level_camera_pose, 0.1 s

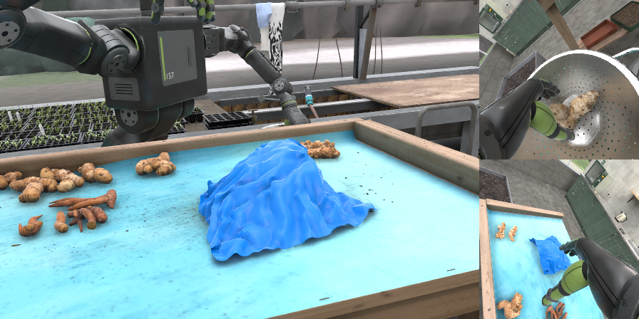R -101 -18 775, 0 100 0, 87 0 -49, 96, tips 15 -12 123, 21 106 124, 4 106 125, -13 107 122, -28 104 102. L 184 430 1480, 1 100 1, -44 0 90, 85, tips 15 4 124, 21 -97 126, 4 -97 125, -13 -98 121, -27 -98 106. Camera 1181, -1 31 95, 100 5 0
R475495444500600500587500451096t500500500i500500500m500500500r500500500l500500500 L546608620501600501456500590085t500500500i500500500m500500500r500500500l500500500

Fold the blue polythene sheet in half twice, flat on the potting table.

hold
